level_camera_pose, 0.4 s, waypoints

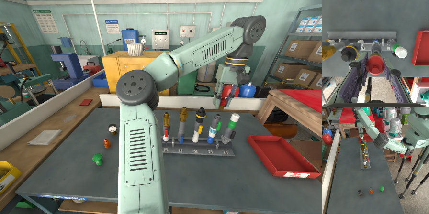R 250 241 412, 0 100 0, 100 0 -6, 31. Base. Camera 518, 0 54 84, 100 0 0
R562560353500600500600500494031 B500500500

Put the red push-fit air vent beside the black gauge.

R528557358500600500600500496022
